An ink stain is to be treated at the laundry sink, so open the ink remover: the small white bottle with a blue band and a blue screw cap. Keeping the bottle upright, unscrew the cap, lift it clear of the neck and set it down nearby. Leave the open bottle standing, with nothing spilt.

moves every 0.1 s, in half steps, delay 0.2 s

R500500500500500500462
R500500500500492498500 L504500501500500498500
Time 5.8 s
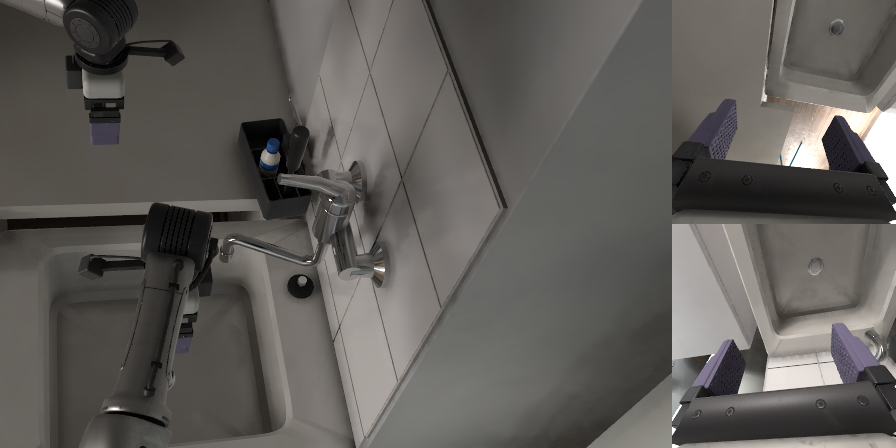C552 R496759398497600501475498597094e483720315 L466742468496600499524500403094e386700494

R502498500499480494500 L509500506501500496460
R504496499499458486500 L521502512502500491460
R506492501500436478500 L535502520504500487460
R508490500498420472500 L548504527505498483500
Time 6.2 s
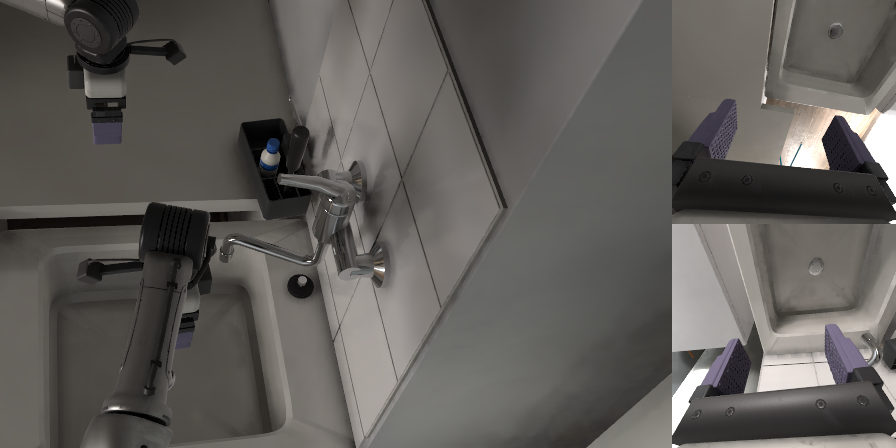C552 R496759398502600501461500592073e485719314 L468742469499600500524500403094e386700494

R508490500498414470500 L558504533506498478500
R507490503498412468500e534460477 L566506536505498474500
R507490503498412470500 L569506537507500472460
R507488503498410470500 L571504537507500472466
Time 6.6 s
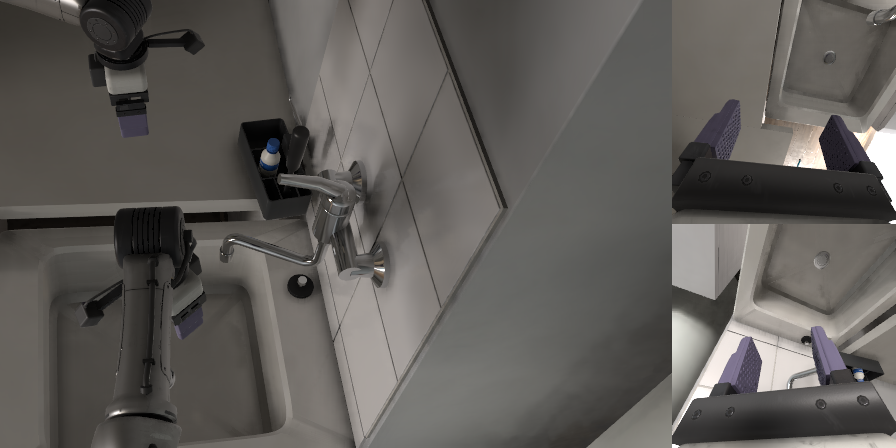C552 R497757397521597506417515554056e491712310 L479742475513599503525500403078e390703492

R505490503498410470500 L569502537507500472500
R503490505498410468500 L569502537507498472500
R503488505498412470500e529454472 L569504539507498474500
R501488504498412470500e531448469 L569504537507498474500
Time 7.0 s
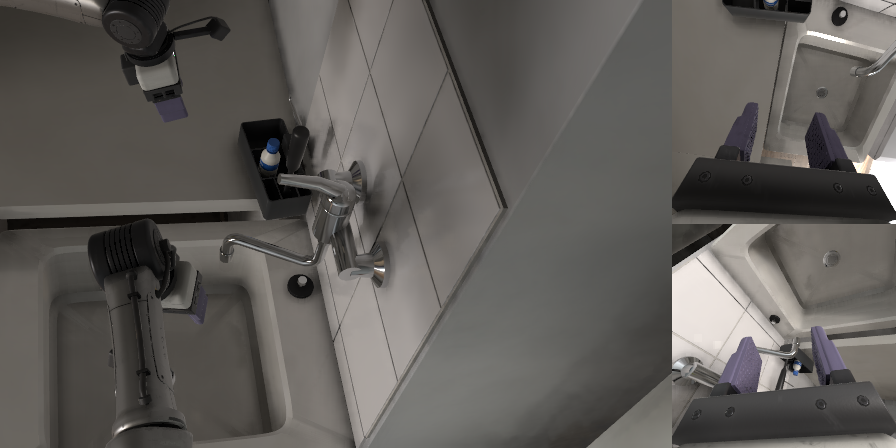C552 R497755397534591523407536495056e497704304 L493743483531595508525499403044e394707490

R501488504498412470500 L569502537507500472500
R499490504498412468500 L567502538507500472500
R499490506498412468500 L569502537507498472500
R501490504494420460500 L569502537507498472500
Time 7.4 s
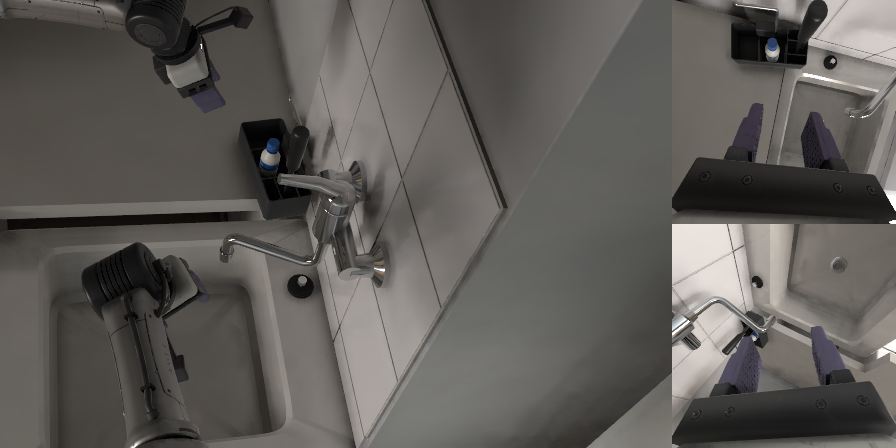C552 R497753397532584543437553443056e503694299 L506743491548587512525499403044e399711487

R501490504491434447500 L566502536507498474500
R499492506490448433500 L560500535507498476500
R498490509492460420500 L551500529506498478500
R498488509495468413500 L537500521505500483500
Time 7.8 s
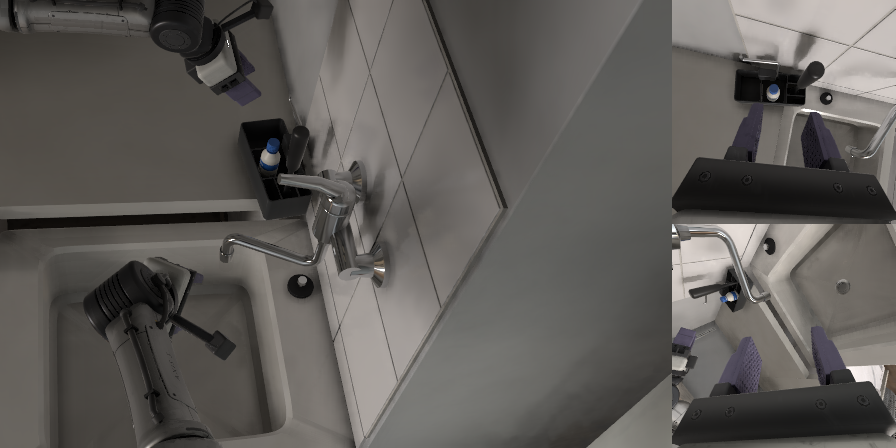C552 R499752397538575555493561421056e505686298 L520743498562576516527499404044e407715483

R496488509497470413500e494510530 L526500515502500489500
R498488509496470411500e495508534 L514500509501500494500
R498484509498470411500e495506536
R492486510499472413500e491516526
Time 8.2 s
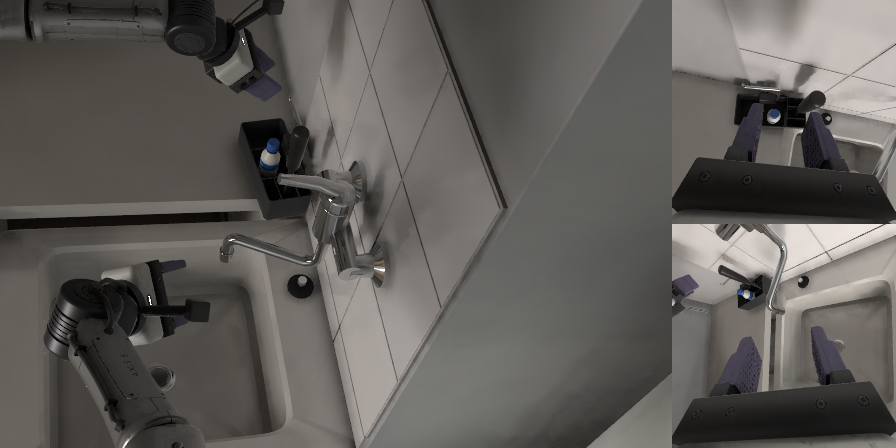C552 R501749399562545564547545424056e504688304 L526743501569570517526498404044e410716481

R490484512497472415500e484540501
R492488510496476429500e482552479
R495494503498484451500e484546473
R498496500500490471500e490526482
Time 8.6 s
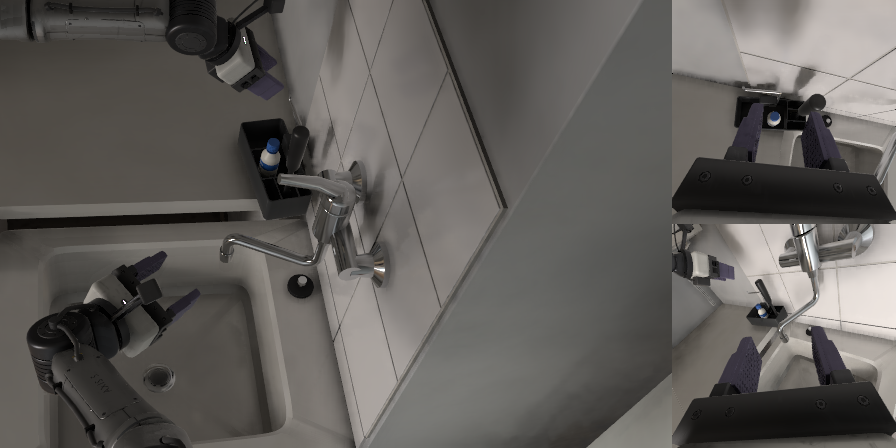C552 R500744402564509576576506436056e502694306 L526743502569570518527498404044e410717481

Re496512493
hold
hold
hold
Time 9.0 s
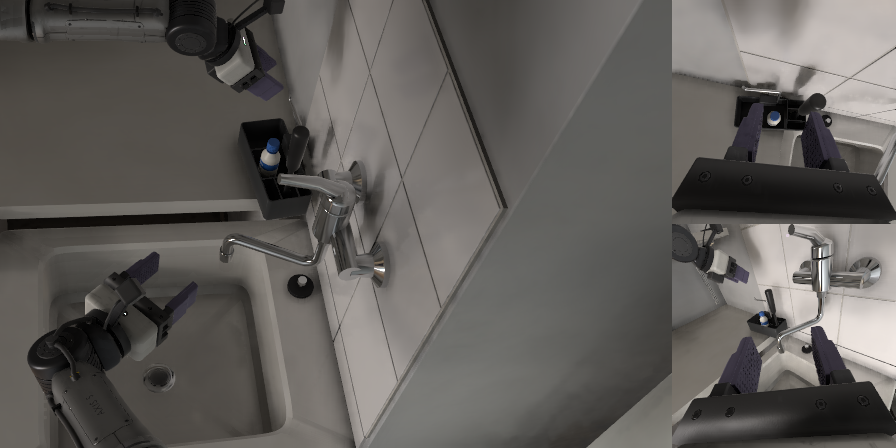C552 R500744402561501579579496439056e501698303 L525743501569570518527498404044e410717481

hold
L502500498
L505500495 B501500502
L508500490500502500500 B501500505
L507500493 B502500505
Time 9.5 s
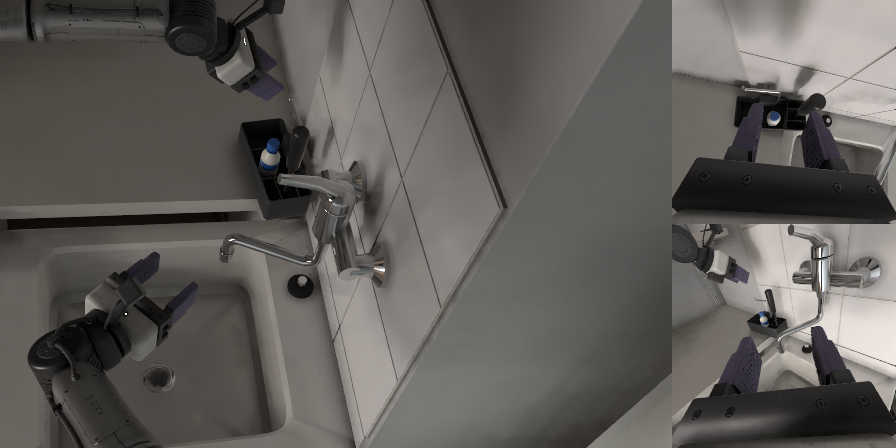C552 R500744402561501579579496439056e501698304 L526743501569570518527498404044e411717481

L503500495
L503500495 B501500501
R500500500 L505500493500502500500 B500500503
L506502491 B501500505
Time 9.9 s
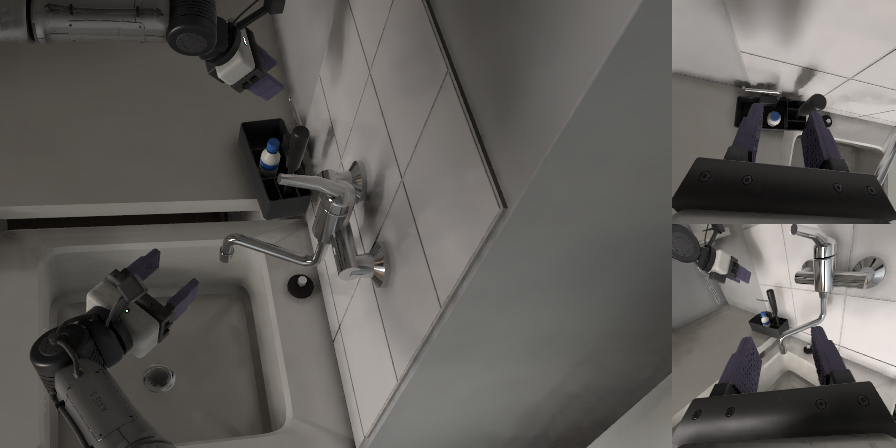C552 R500744403560501580580496440056e502698305 L526743501569570518527498404044e411717480

L508500488500502500500 B502500506
L511500485500502500500 B503500507
L513500483500504500500 B503500509
L514500481500504500500 B503500510
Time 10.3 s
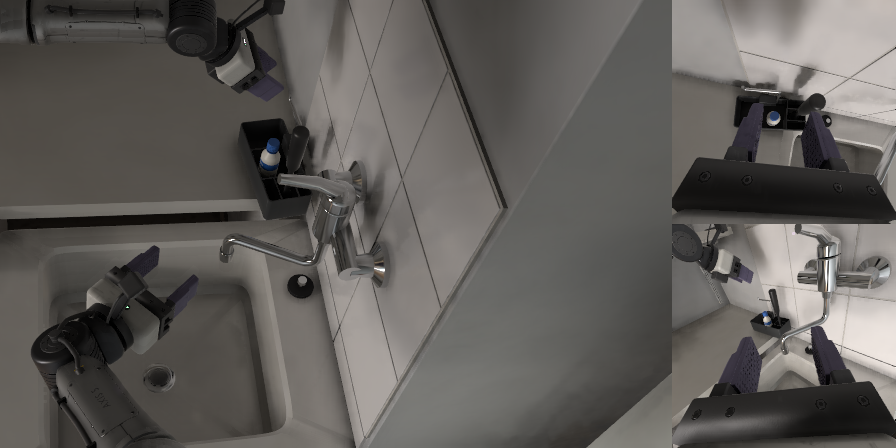C552 R500744405559501581581496441056e503698307 L526743501569570518527498404044e411718480

L516500478500506500500 B503500512
L520500476500506500500 B504499513
L521500473500506500500 B505499514
L522500469500506500500 B505500515
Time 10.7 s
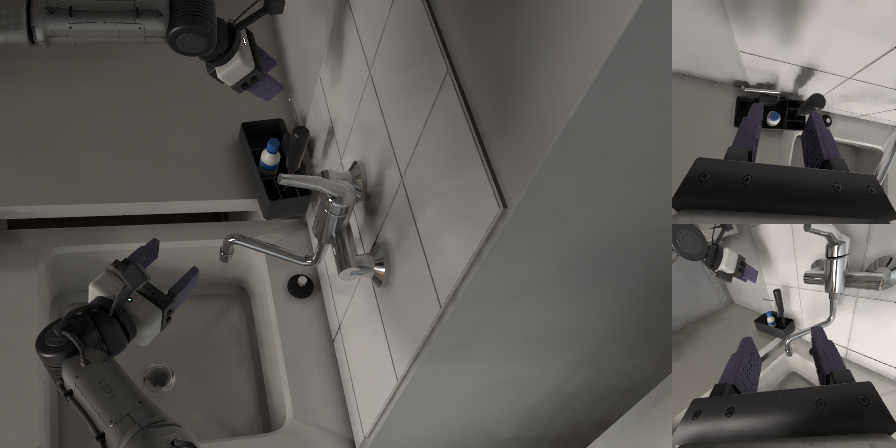C552 R499744409556501583583496444056e506698311 L525743501569570518526498404044e411718479

L523500471500506500500 B505500516
L522500469500506500500 B505499517
L525500464500506500500 B505499517
L526500466500508500500 B506500518
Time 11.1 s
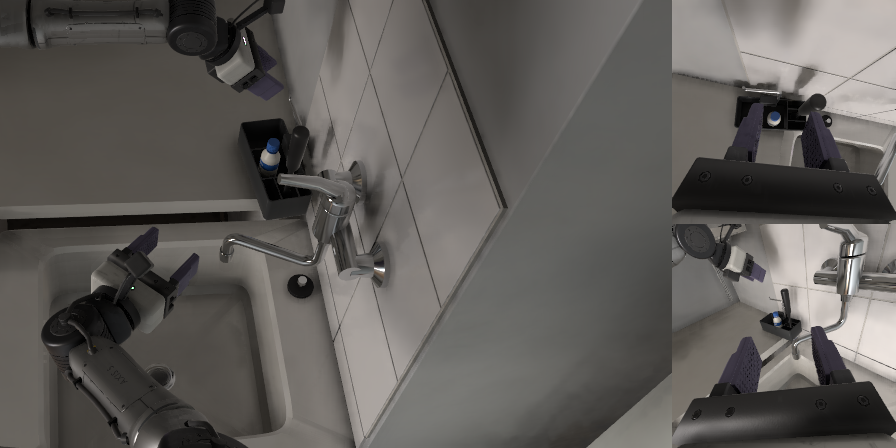C552 R498744414552501585585496448056e510698316 L526743501569570518527498404044e411719478

L526500466500508500500 B506500518
L526498466500508500500 B506499519
L527500462500508500500 B505498519
L527502464500508500500 B506499519
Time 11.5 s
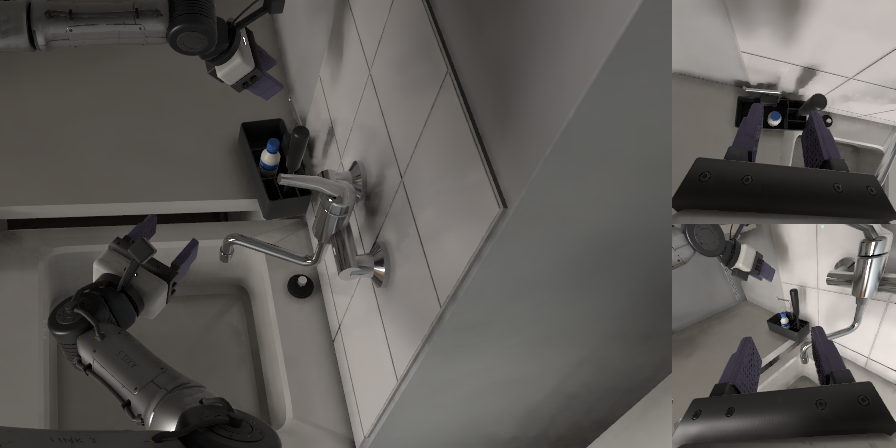C552 R497744420548501588588496452056e514698322 L526743501569570518526498404044e411720477

L526500468500506500500 B506499518
L527498470500506500500 B506499518
L526502466500506500500 B505499518
L522502469500508500500 B505499517
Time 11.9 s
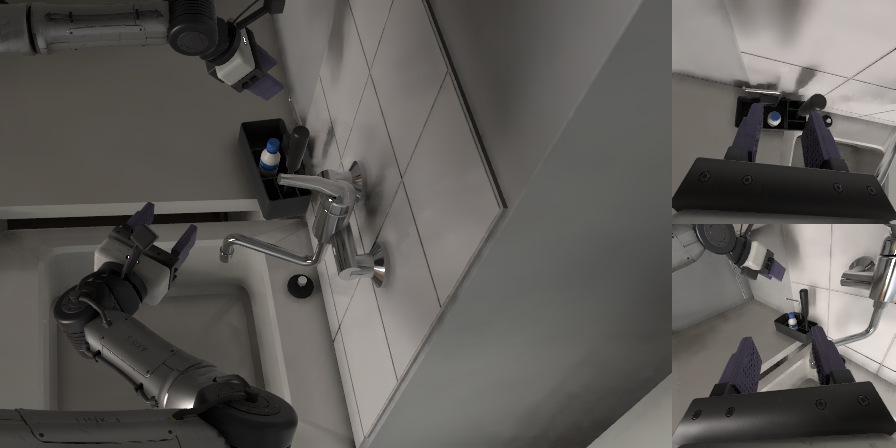C552 R496744425543501590590496457056e517698329 L526743501569570518527498404044e412721476

R499498504 L499496504500500500500 B500500500
hold
hold
hold
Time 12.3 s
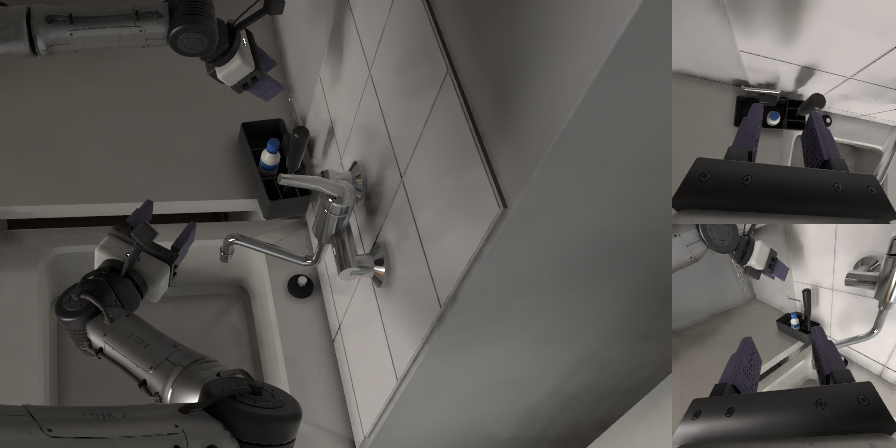C552 R496744425543501590590496457056e518698329 L526743501569570518527498404044e411721476

hold
hold
hold
hold
L501498504
hold
L500498502
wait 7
L497498507 B499500498
R500500502 L491498514500498500500 B498500494
L489500515 B500500501
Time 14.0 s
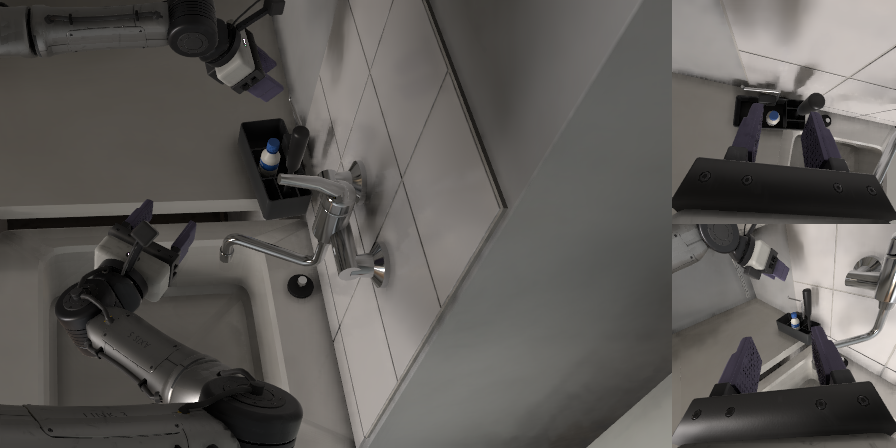C552 R496744425543501590590496457056e518698329 L526743501569570518527498404044e411721476

L495502505500498500500
hold
L500498502500500500500
hold
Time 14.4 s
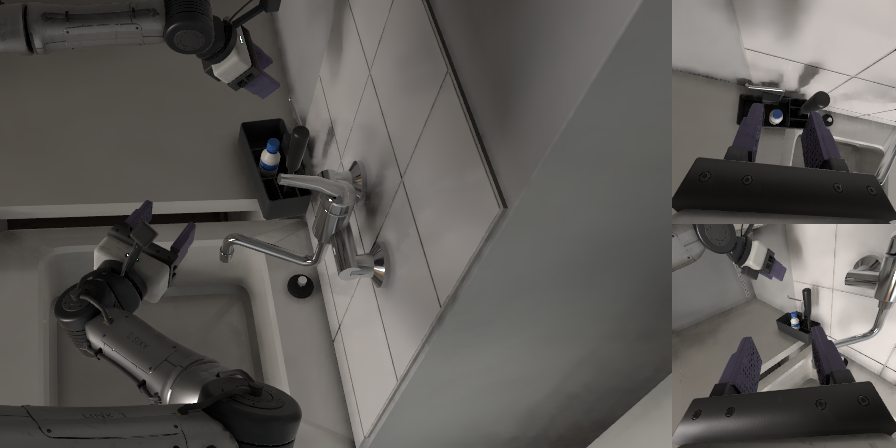C552 R496744425543501590590496457056e518698329 L524743503569570518528498404044e410721476

hold
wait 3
B492502500
B480505500
B471507500
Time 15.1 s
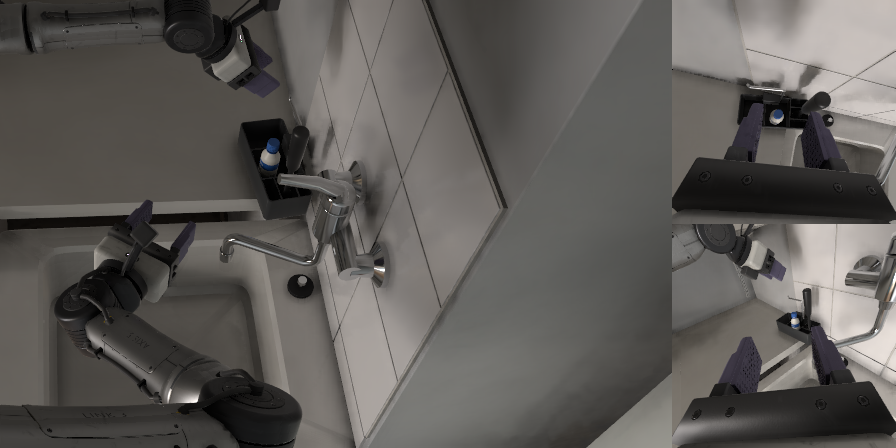C552 R495743425543501590590496457056e516698329 L524743503569570518528498404044e409721476

B473506500
B486503500
hold
hold
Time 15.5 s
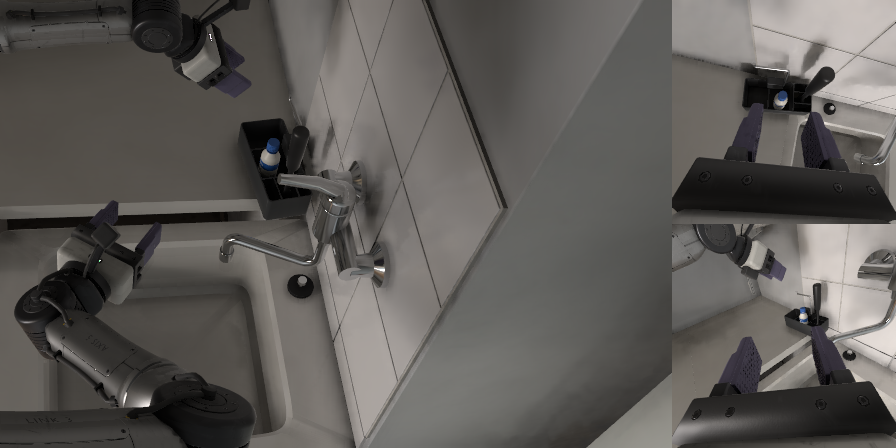C552 R483744423543501590590497457056e506698327 L511744501568571518528498404044e398721474

hold
hold
hold
hold
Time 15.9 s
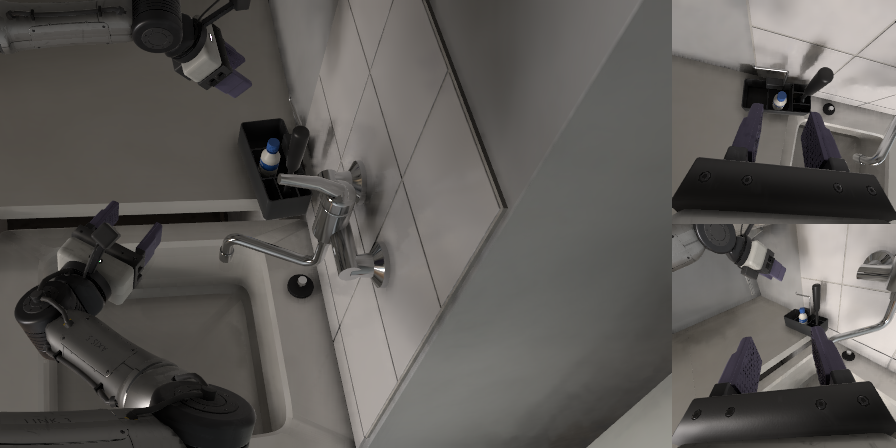C552 R485744423543501590590496457056e507698327 L513743501569570518528498404044e399721474

L500498502
hold
R500498502500500500500e504502499 Le500506502
Re504504499
Re506506499 Le501512504
Re506506499 Le501512506
Re508510498 Le501516506
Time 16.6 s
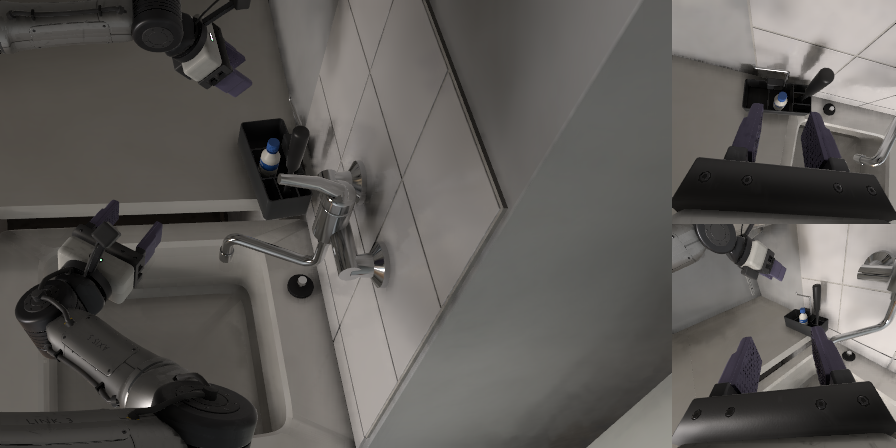C552 R485743423543501590590496457056e507699327 L513743501569570518528498404044e399722475

Re508510498 Le501516506
Re508510498 L500498500e502518508
R500498500e508510498 Le502520508
Re510512498 L500498500e504524507
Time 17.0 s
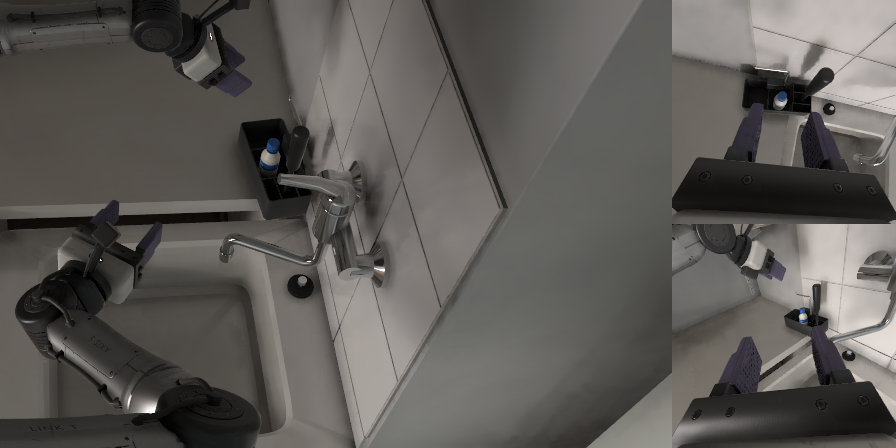C552 R485744423543501590590496457056e509701327 L513743501569570518528498404044e399725476

Re510512498 Le504524507
Re510514498 Le504526509
Re510514498 Le504526511
Re510516498 Le506528511
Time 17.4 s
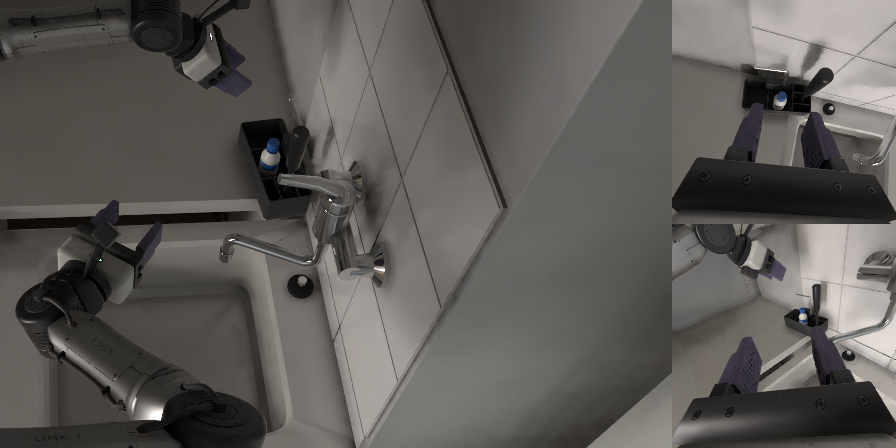C552 R485743423543501590590496457056e511703326 L513743501569570518528498404044e400730478

Re510516498 Le506528509
Re510514498 Le508528509
Re508514498 Le508528509
Re508514498 Le508528509
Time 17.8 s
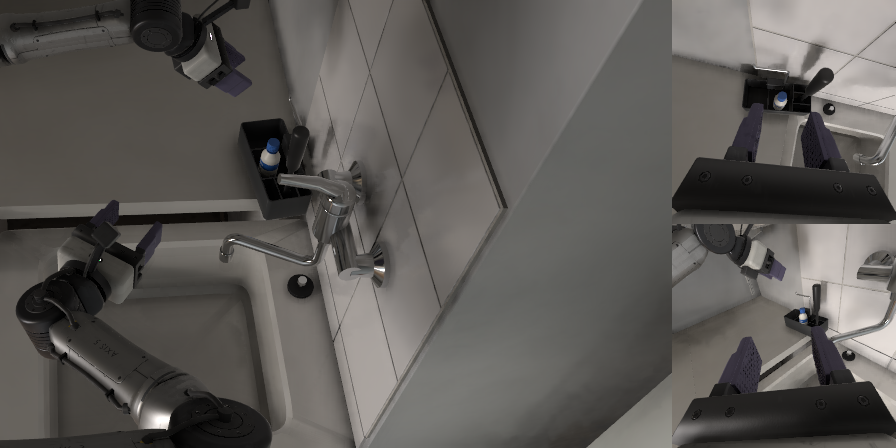C552 R485743423543501590590496457056e513706326 L513743501569570518528498404044e401736480

Re508514498 Le508526509
Re508514498 Le508526509
Re506514499 Le510526508
Re506514499 Le510526508
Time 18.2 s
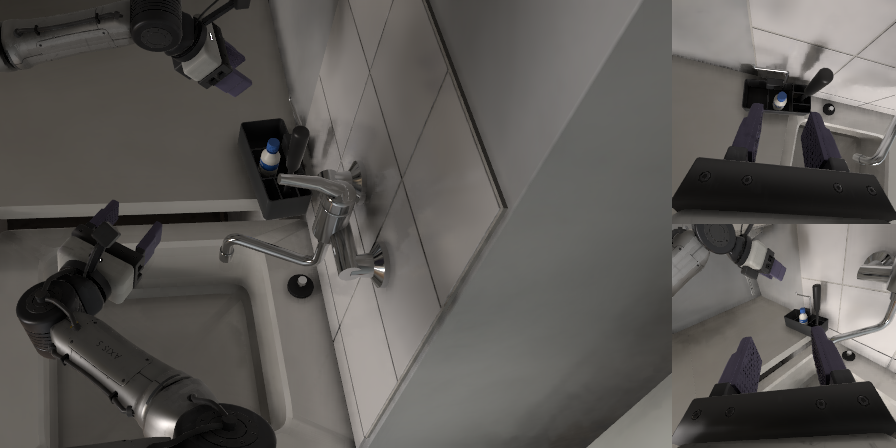C552 R485743423543501590590496457056e514709326 L513743501569570518528498404044e403742481

Re505514497 Le510526508
Re505514497 Le510524508
Re506512499 Le512524508
Re504512499 Le512526508
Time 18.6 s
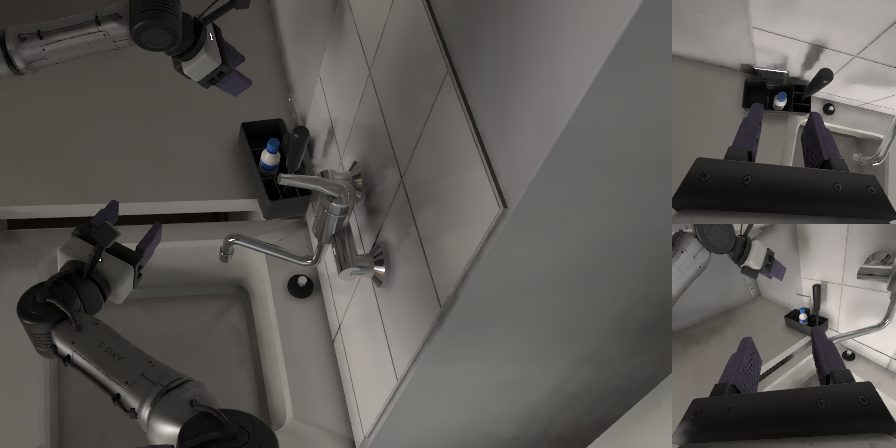C552 R485743423543501590590496457056e515712325 L513743501569570518528498404044e405747483

Re504512497 Le514526507
Re504512497 Le513524505
Re504512497 Le511522506
Re502510498 Le511522506
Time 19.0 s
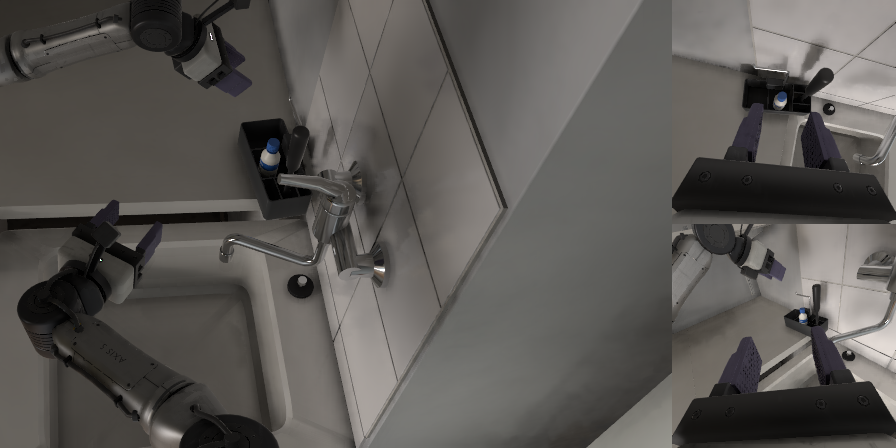C552 R485743423543501590590496457056e516715325 L513743501569570518528498404044e407752485

Re502510498 Le513522505
Re502510498 Le513522505
Re501510496 Le513522505
Re499510496 Le513522505
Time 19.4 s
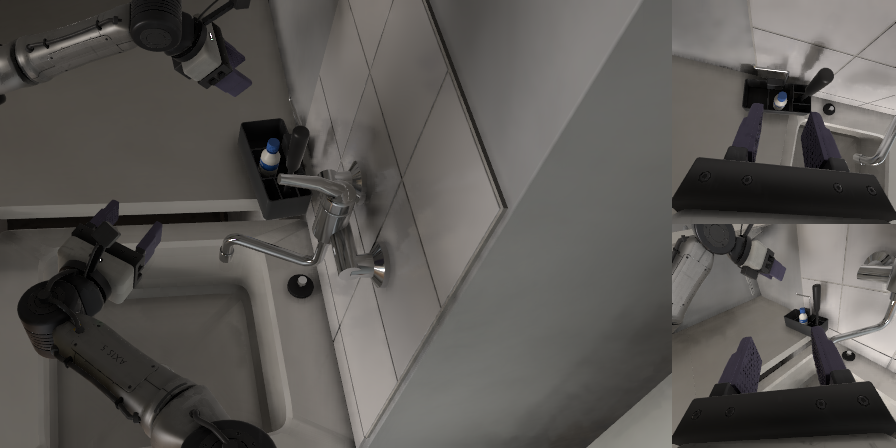C552 R485743423543501590590496457056e516717324 L513743501569570518528498404044e410757486

R500500500e499510496 Le513520504
Re499508496 Le511516502
Re499506496 Le509514502
L500502500
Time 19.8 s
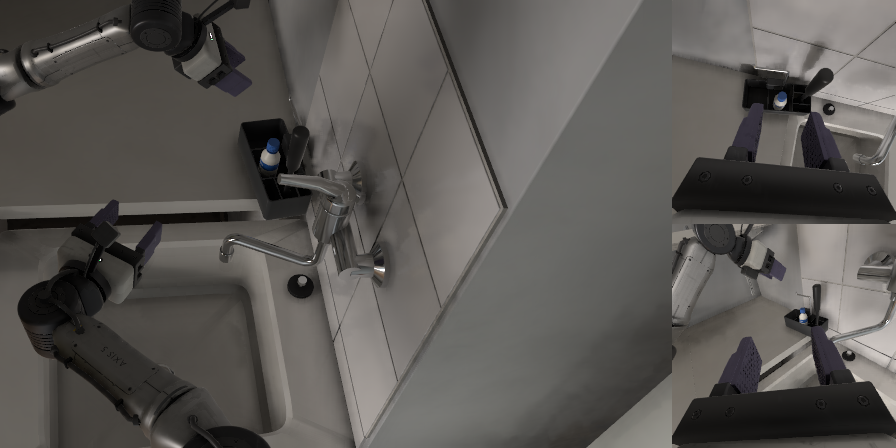C552 R485743423543501590590496457056e516719323 L513743501569570518528498404044e412761487

R500502500e500506498 L500504500e506512501
Le506508501
R500504500
R500500500e500502498 Le502504502
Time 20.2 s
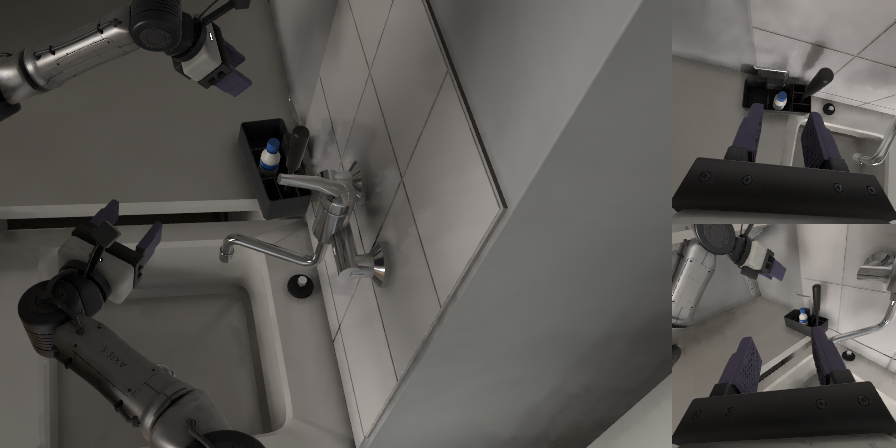C552 R485743423543501590590496457056e516720323 L513743501569570518528498404044e414763487

hold
hold
hold
hold
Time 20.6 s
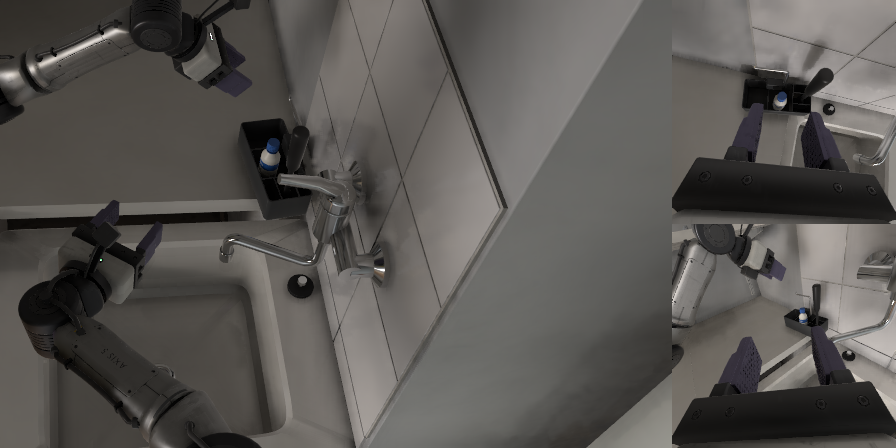C552 R485744423543501590590496457056e516720323 L513743501569570518528498404044e414764487

hold
L502502498 B500500501
L505502493500502500500 B501500503
L510500490 B502500505
L514498487500504500500 B502500507
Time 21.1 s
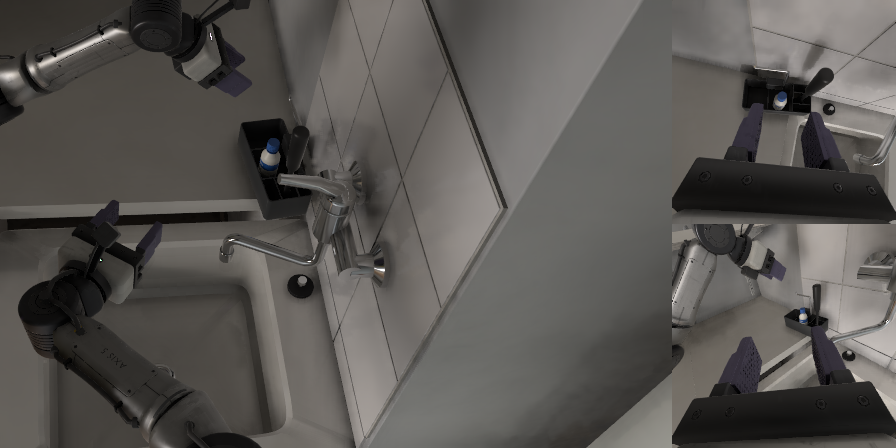C552 R484744424542501591590496458056e516720323 L513743501569570518528498404044e414764487

L517500482500504500500 B502499510
L518502478500504500500 B503499512
L523502473500506500500 B504499514
L527498472500506500500 B504499516
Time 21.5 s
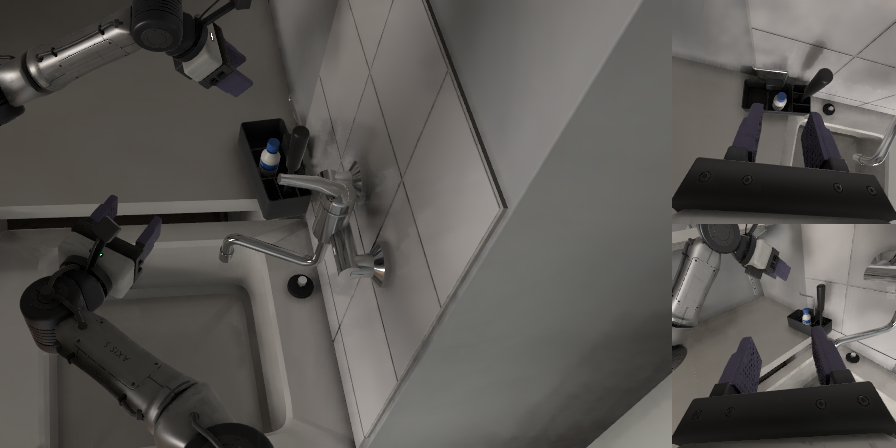C552 R483744426540501592592496460056e518720327 L513743500569570518528498404044e414764486

L528498468500508500500 B505499519
L529502463500508500500 B505499520
L531502463500508500500 B505498521
L535500460500510500500 B505498522
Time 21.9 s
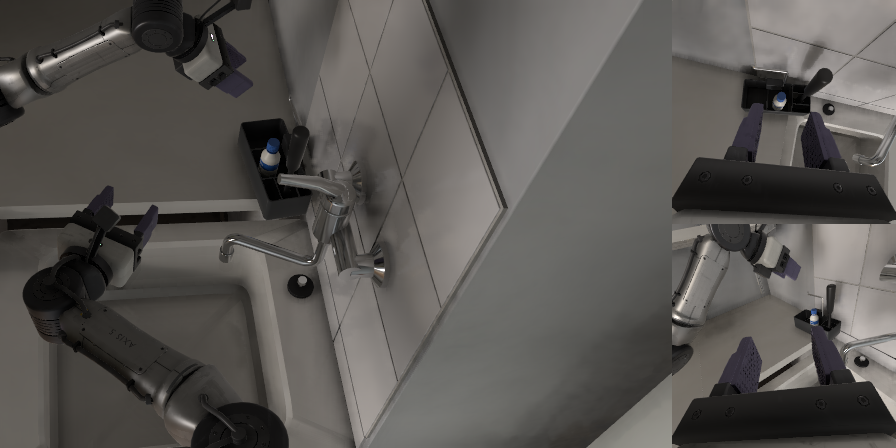C552 R481744431535501594593496465056e521720334 L513743501569570518528498404044e414763486

L536500458500510500500 B506498523
L536500458500510500500 B506498524
L538500458500510500500 B506497525
L538500456500510500500 B506497525
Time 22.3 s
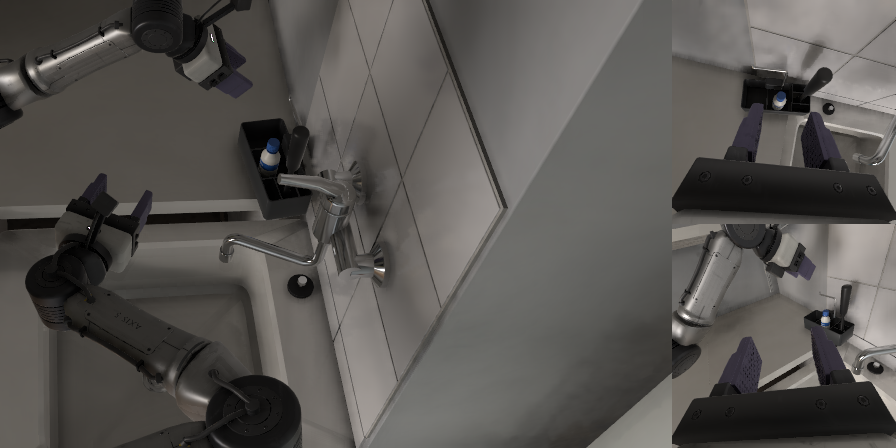C552 R479744436530501595595496470056e523720340 L513743500569570518527498404044e414763484

L538500456500510500500 B507498525
L538500458500510500500 B506498525
L537498462500510500500 B506497525
L536500458500510500500 B505497524
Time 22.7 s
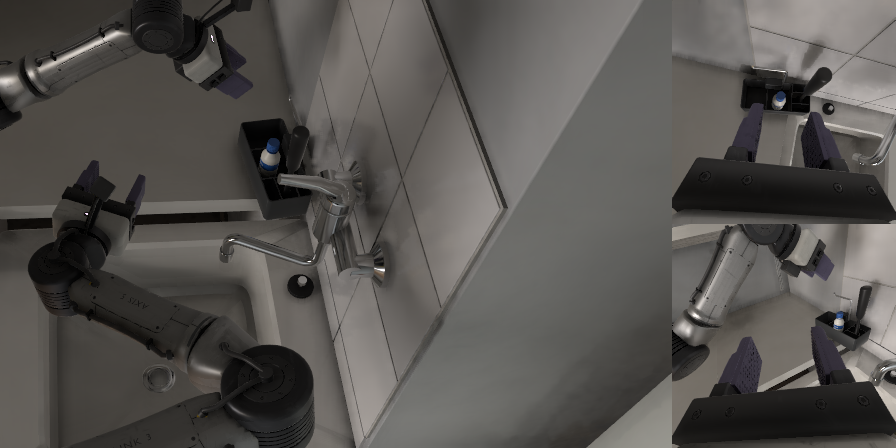C552 R475744444522501598597496478056e527720352 L513743501569571518527498404044e414762483

L535502460500510500500 B505497523
L534500465500508500500 B505497522
L530500465500508500500 B505498521
L528500468500508500500 B505498519
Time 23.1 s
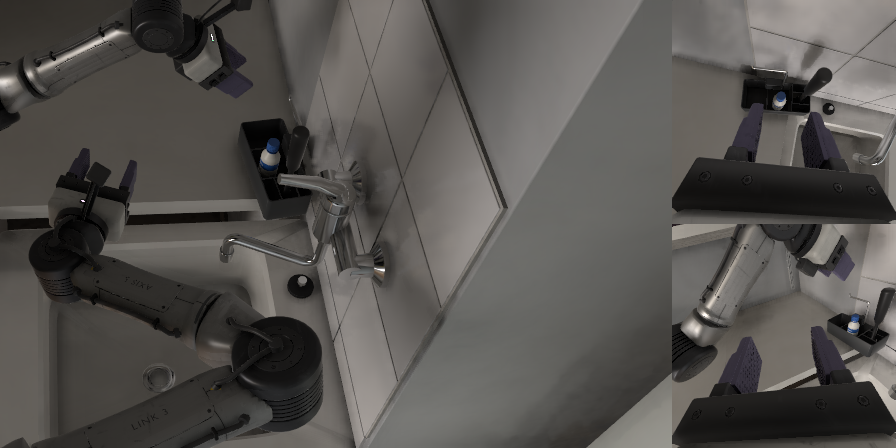C552 R471744449516501599599496484056e529720361 L513743500569571518527498404044e414762481

L525500472500506500500 B504498517
L523500475500506500500 B503498515
L522500477500506498500 B503498514
L517500482 B502498512
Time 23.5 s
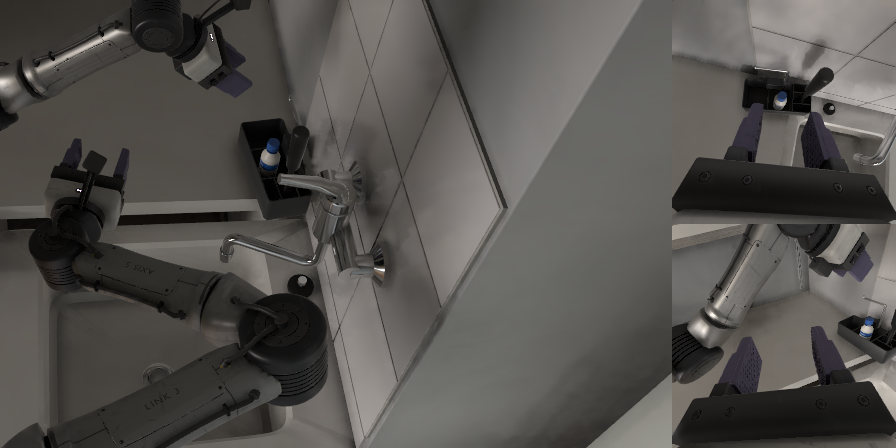C552 R468744452511501599599496489056e531720368 L513743501569571518528498404044e413761480

L514500487500504500500 B502498509
L512500487 B501499506
L507500493 B501500504
hold
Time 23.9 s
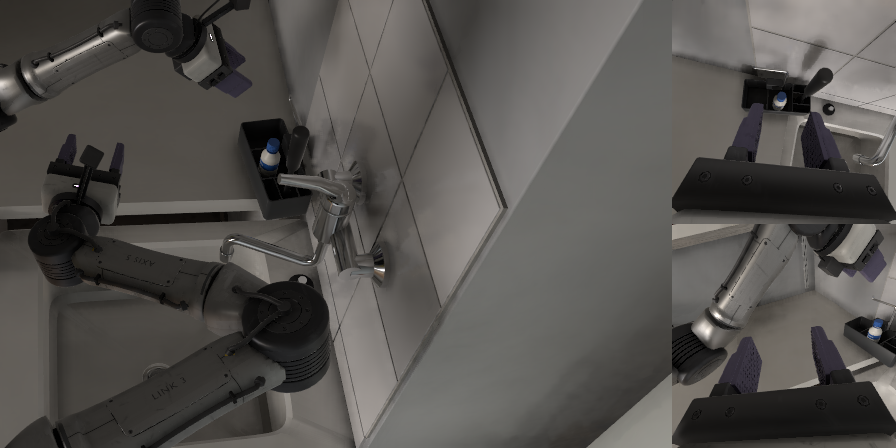C552 R466744454508501600600496492056e531720371 L513743500569570518527498404044e413761479

hold
hold
hold
L504502499
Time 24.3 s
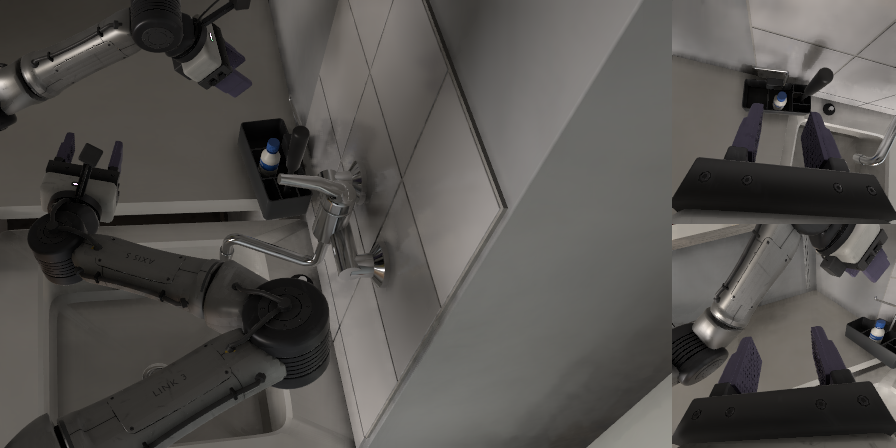C552 R466744454507501600600496493056e531720372 L513743500569570518528498404044e413761479

L511510496500502500500e498496502
L522524489502502500500e497490505
L532538487502504500500e494486509
L538552486502504500500e494482509
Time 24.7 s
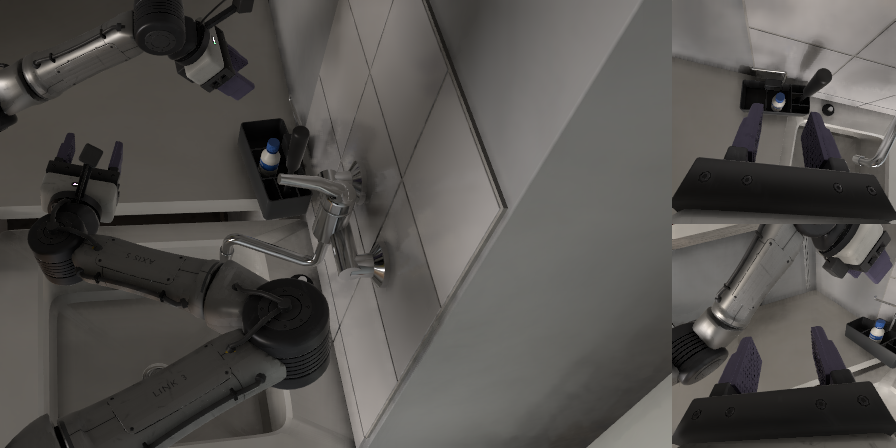C552 R466744454507501600600496493056e531720372 L515745500569570518527498404044e413760479

L535564491e490480512
L530572496500502500500e488478513
L522578506e488480513
L513572512e488482511
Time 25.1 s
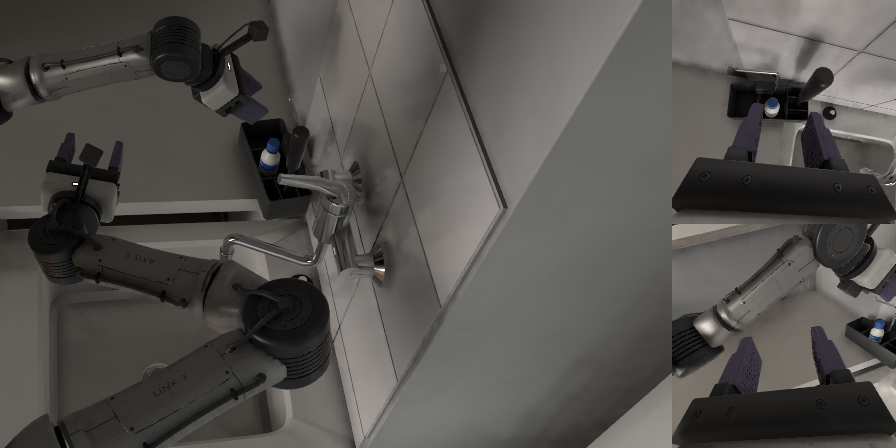C552 R466744454507501600600496493056e531720372 L523757497569570517525499403044e411756481

L505562515498498500500e488484511
L501550514498496500500e491488508
L498534513e493492506
Le496494503
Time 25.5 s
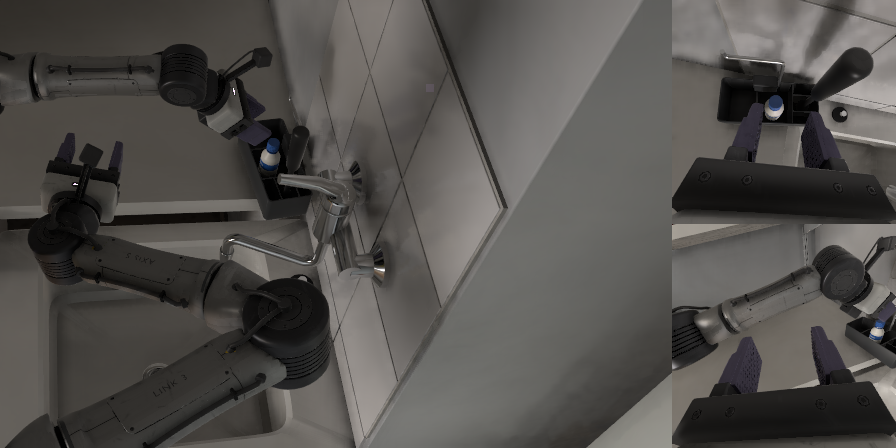C552 R466744455507501600600496493056e531720372 L525770500569570517526499403044e410753483

hold
hold
hold
R509520502 L509510502
R518544507500498500500 L520520506
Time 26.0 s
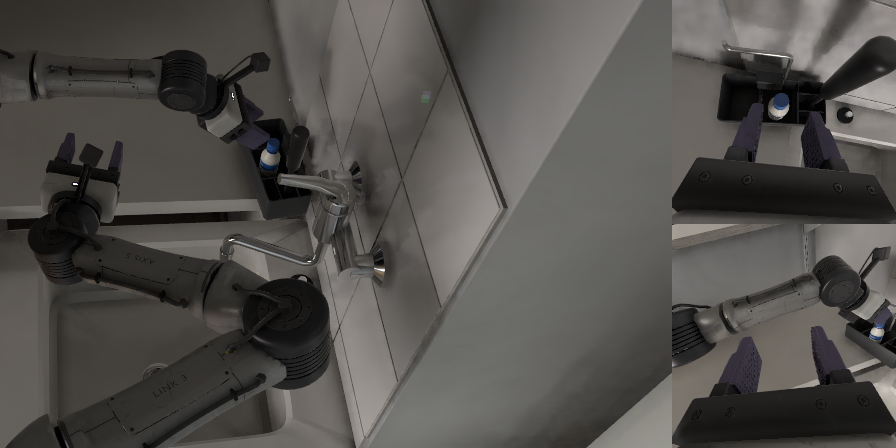C552 R466744454507501600600496493056e531720372 L524772501569570518527498404044e409752484

R527572513500496500500 L533534510
R534590518500496500500 L541540512
R538600519500496500500 L541540512
R537598519500496500500e507562484 L535532509
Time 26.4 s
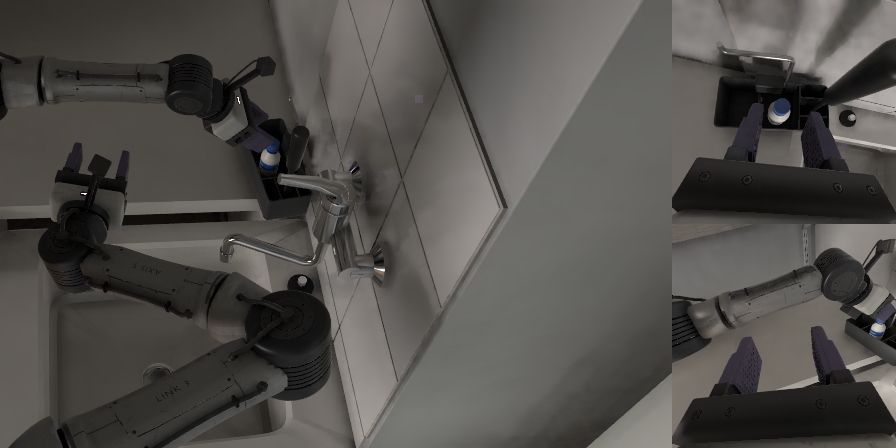C552 R469754457506501600600496494056e533730370 L529777503569570518526498404044e416754480

R530582516500496500500 L524522507
R523560512 L513514505
R513534505 L507506503
hold
